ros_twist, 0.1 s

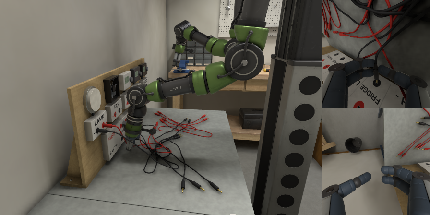R 383 -460 1055, 20 0 -98, 0 100 0, 19, tips 0 -19 129, 12 18 131, -12 18 131. L 488 114 837, 22 -59 -78, 13 81 -57, 5, tips 0 11 128, 12 -10 130, -12 -10 130. Base. Camera 225 874 1252, 18 -93 -33, -98 -18 -2

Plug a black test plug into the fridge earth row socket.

right_twist: {linear: {x: 0.000, y: 0.000, z: 0.000}, angular: {x: 0.00, y: 0.00, z: 0.00}}
right_gripper: {position: 0.020}
right_thumb: {thumb_x: 0.000, thumb_y: 0.000, thumb_z: 0.000}
right_index: {index_x: 0.000, index_y: 0.000, index_z: 0.000}
right_middle: {middle_x: 0.000, middle_y: 0.000, middle_z: 0.000}
left_twist: {linear: {x: 0.010, y: -0.003, z: -0.006}, angular: {x: 0.00, y: 0.00, z: 0.00}}
left_gripper: {position: 0.000}
left_thumb: {thumb_x: 0.000, thumb_y: 0.000, thumb_z: 0.000}
left_index: {index_x: 0.000, index_y: 0.000, index_z: 0.000}
left_middle: {middle_x: 0.000, middle_y: 0.000, middle_z: 0.000}
cmd_vel: {linear: {x: 0.000, y: 0.000}, angular: {z: 0.00}}
